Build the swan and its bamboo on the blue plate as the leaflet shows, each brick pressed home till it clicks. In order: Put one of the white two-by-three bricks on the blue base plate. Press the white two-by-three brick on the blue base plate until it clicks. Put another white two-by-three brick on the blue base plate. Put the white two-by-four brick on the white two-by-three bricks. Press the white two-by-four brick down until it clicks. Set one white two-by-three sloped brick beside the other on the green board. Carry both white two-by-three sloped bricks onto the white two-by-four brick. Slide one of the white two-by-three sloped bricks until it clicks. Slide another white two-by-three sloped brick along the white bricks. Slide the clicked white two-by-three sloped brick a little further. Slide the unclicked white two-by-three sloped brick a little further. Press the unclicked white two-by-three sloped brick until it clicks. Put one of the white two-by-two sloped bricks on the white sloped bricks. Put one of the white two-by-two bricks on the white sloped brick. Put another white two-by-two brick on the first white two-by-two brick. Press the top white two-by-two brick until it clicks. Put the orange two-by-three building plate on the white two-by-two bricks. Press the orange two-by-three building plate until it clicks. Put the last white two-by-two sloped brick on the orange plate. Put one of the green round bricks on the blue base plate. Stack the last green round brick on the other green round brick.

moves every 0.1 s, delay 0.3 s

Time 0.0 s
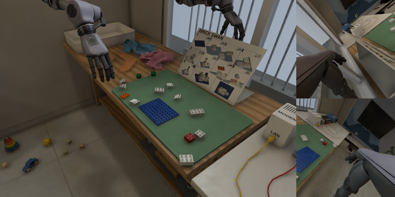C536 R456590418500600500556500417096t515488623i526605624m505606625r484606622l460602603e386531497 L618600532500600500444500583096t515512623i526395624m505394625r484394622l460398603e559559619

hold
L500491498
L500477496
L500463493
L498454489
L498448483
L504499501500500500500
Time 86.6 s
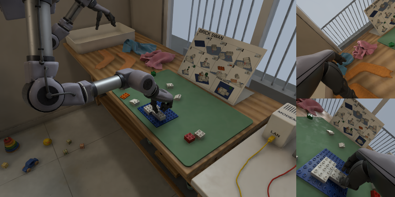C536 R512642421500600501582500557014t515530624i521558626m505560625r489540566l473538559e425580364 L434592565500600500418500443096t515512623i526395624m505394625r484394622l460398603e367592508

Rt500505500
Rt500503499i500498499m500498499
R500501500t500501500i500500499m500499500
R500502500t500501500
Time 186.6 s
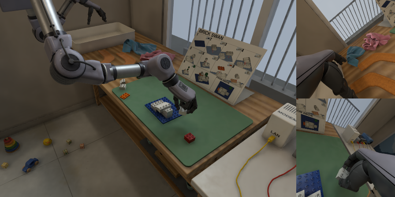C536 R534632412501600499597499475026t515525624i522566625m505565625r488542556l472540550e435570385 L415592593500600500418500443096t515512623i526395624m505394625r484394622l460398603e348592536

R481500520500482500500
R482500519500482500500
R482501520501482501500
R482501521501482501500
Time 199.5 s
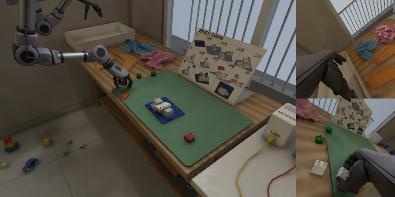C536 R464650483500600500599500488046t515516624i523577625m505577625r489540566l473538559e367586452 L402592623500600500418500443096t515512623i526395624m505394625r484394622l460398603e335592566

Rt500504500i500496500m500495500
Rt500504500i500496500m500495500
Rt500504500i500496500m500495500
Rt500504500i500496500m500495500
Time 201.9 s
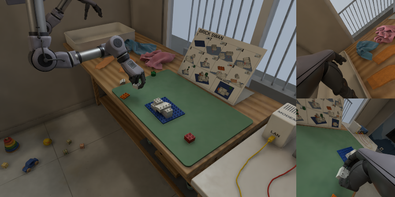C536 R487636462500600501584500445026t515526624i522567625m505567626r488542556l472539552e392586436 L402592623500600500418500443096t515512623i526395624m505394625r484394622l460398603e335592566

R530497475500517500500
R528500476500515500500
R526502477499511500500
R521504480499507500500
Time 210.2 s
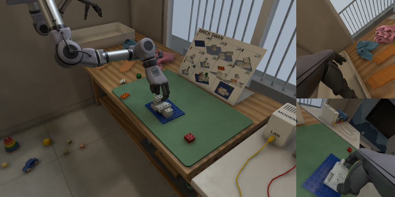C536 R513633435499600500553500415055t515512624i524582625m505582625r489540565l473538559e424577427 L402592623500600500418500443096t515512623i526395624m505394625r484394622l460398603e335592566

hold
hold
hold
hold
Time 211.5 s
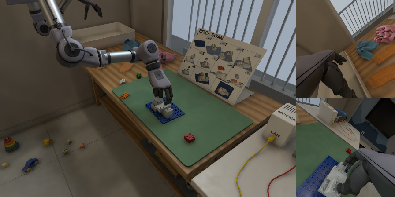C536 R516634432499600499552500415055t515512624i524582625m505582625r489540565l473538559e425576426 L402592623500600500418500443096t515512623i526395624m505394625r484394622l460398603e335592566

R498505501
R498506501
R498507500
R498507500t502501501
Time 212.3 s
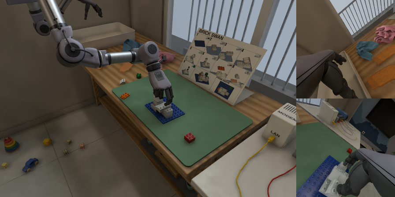C536 R516635432498600500552501415056t514511624i524582625m505582625r489540565l473538559e425576427 L403592623500600500418500443096t515512623i526395624m505394625r484394622l460398603e335592566

R496511501t504501501
R496512501t505502501
R495513501t506502501
R495515502
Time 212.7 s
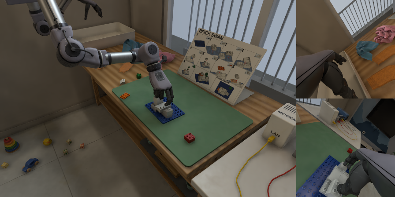C536 R516636432498600501553502415056t513511624i524582625m505582625r489540565l473538559e426576427 L403592623500600500418500443096t515512623i526395624m505394625r484394622l460398603e335592566

R495516502t507503501
R497501502500500500500
R496501501499501499500t509504501
hold
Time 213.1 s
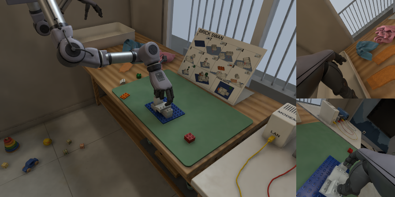C536 R517636432498600502553502415057t512510624i524582625m505582625r489540565l473538559e426576427 L403592623500600500418500443096t515512623i526395624m505394625r484394622l460398603e335592566

Rt502501500
Rt502501500
Rt501501500
R499501500
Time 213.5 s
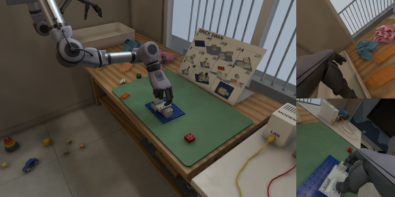C536 R516635432498600501553502415054t517513625i524582625m505582626r489540565l473538559e426576426 L402592623500600500418500443096t515512623i526395624m505394625r484394622l460398603e335592566

R499498500498501499500t501500499
R499494500t500500499
R500490501
R501488500t498499500
R500489499t498499500
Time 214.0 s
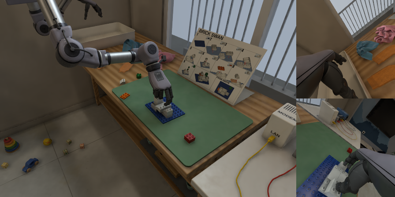C536 R516635432499600500552501415054t518513625i524582625m505582626r489540565l473538559e425576426 L402592623500600500418500443096t515512623i526395624m505394625r484394622l460398603e335592566

R500490500t498499500
R500494500
hold
R500500500
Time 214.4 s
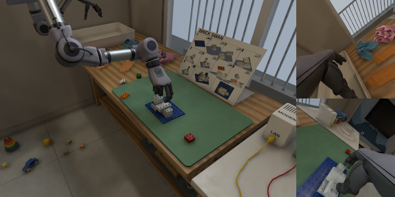C536 R516630432499600499552500415055t516512624i524582625m505582625r489540565l473538559e426574424 L402592623500600500418500443096t515512623i526395624m505394625r484394622l460398603e335592566

hold
R498500501500499500500
R492500505500498500500
R483501509501497500500
R474501515501495500500
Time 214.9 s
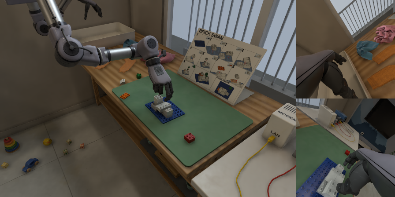C536 R516629432499600500552500415055t515512624i524582625m505582626r489540565l473538559e426574423 L402592623500600500418500443096t515512623i526395624m505394625r484394622l460398603e335592566

R467502520500493500500
R461503524500492500500
R458504526501491500500
R457507526501491500500
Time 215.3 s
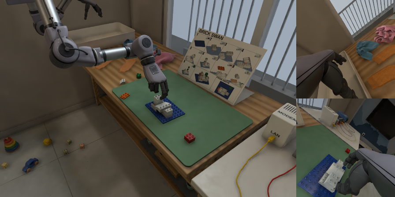C536 R507629437500600500557500418055t515512624i524582625m505582626r489540565l473538559e417576421 L402592623500600500418500443096t515512623i526395624m505394625r484394622l460398603e335592566

R458511524500491500500
R458516524500491501500
R459520524500491501500
R464522522501492500500
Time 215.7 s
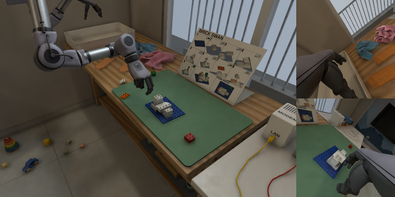C536 R489631448500600500567500426055t515512624i524582625m505582626r489540565l473538559e399581425 L402592623500600500418500443096t515512623i526395624m505394625r484394622l460398603e335592566

R468521519501493500500
R475518514500494500500
R483513510500496500500
R491507505501498500500
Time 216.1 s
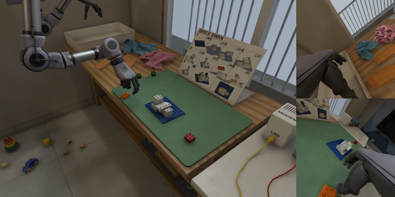C536 R473640458500600500576500435055t515512624i524582625m505582626r489540565l473538559e380585436 L402592623500600500418500443096t515512623i526395624m505394625r484394622l460398603e335592566

hold
R500500500
hold
hold
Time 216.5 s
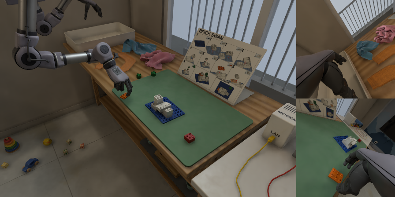C536 R466644462500600500579500439055t515512624i524582625m505582626r489540565l473538559e374584439 L402592623500600500418500443096t515512623i526395624m505394625r484394622l460398603e335592566

hold
Rt500501500m500499500
R501502500t500504500i500496500m500496500
R501504500t500505500i500495500m500495500
R502505500t500505500i500495500m500495500
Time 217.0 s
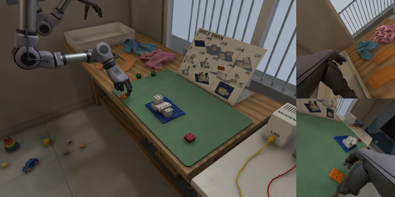C536 R467644462500600500579501439055t515512624i524582625m505582626r489540565l473538559e374585439 L402592623500600500418500443096t515512623i526395624m505394625r484394622l460398603e335592566

R502505500i500499500m500498499
R501505500t500514498i499493499m500493498r500500498l500500498
R501506500499500500500t500501500i500498500m500499500r500500501l500500501
R501506501t500507500i500495500m500496500r500501500l500500499
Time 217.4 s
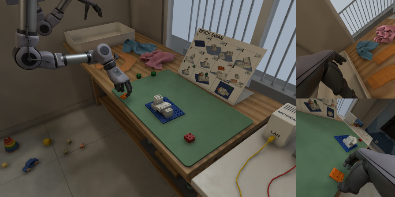C536 R467646462500600500579501439045t515517624i523577625m505576625r489540565l473538559e375585439 L402592623500600500418500443096t515512623i526395624m505394625r484394622l460398603e335592566

R501505501t500494501i500502501m500502501r500500502l500500501
R500505500
R500505499i500502500
R499506500
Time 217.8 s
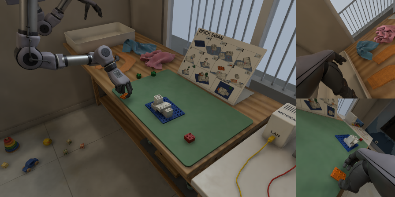C536 R468648462499600500579500439035t515523624i523573625m505573625r489540566l473538559e376585441 L402592623500600500418500443096t515512623i526395624m505394625r484394622l460398603e335592566

R500505500m500501500
R500503500
R500502499
R500502500
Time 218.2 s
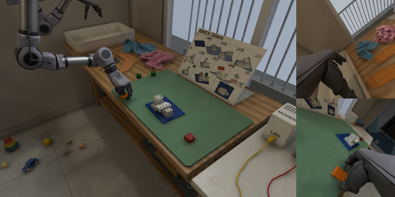C536 R467651462500600500579500439042t515518624i523575625m505575625r489540566l473538559e376586441 L402592623500600500418500443096t515512623i526395624m505394625r484394622l460398603e335592566

R500502500
R500500500
hold
hold
hold
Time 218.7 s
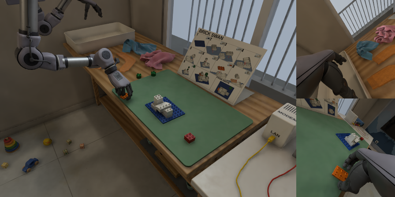C536 R468651462500600500579500439042t515518624i523575625m505575625r489540566l473538559e376586441 L402592623500600500418500443096t515512623i526395624m505394625r484394622l460398603e335592566

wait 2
R499501500t500501500i500499500m500499500
Rt500505500i500496500m500495500
R499501500500501500500
Ri500495500m500495500
Rt500505500i500495500m500495500
Rt500505500i500495500m500495500
Ri500495500m500495500
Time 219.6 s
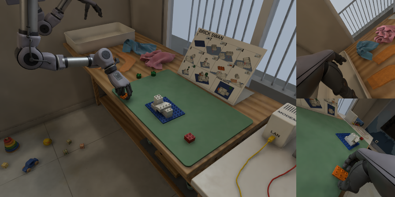C536 R467651462500600500579500439036t515520624i523571625m505571625r489540566l473538559e376586441 L402592623500600500418500443096t515512623i526395624m505394625r484394622l460398603e335592566

R500502500t500507500i500495500m500495500
Ri500495500m500495500
Rt500507500i500495500m500495500
R500502499t501507499i500499500m500499500r500500499
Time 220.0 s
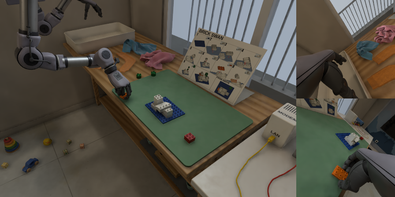C536 R467651462499600500579500439030t515521625i522566625m505565625r489540566l473538559e376586441 L402592623500600500418500443096t515512623i526395624m505394625r484394622l460398603e335592566

Rt501512497i500497499m500497498r500500498l500500499
Ri500498499m500498498r500500497l500500497
Rt501513497i500495498m500495498r500500497
R500501499t501512498r500500497
R500500499l500501498
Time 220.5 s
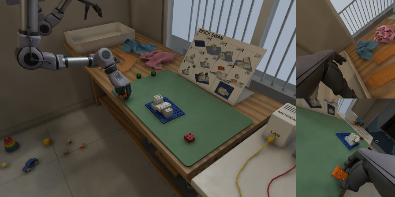C536 R467651462499600500579500439026t515522625i522564626m505563625r489540565l473538558e376586441 L402592623500600500418500443096t515512623i526395624m505394625r484394622l460398603e335592566

hold
Ri500497500r500501498
hold
hold
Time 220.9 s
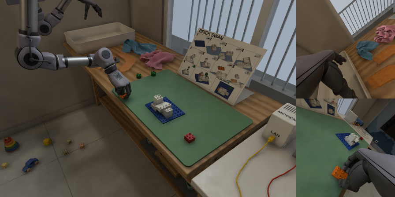C536 R467651462500600500579500439023t515524625i522562625m505562625r489540562l473539555e376586441 L402592623500600500418500443096t515512623i526395624m505394625r484394622l460398603e335592566

hold
R500501500
R500500500
R500498499
R500497499
R500496500t501508498i500496499m500496499l500500499
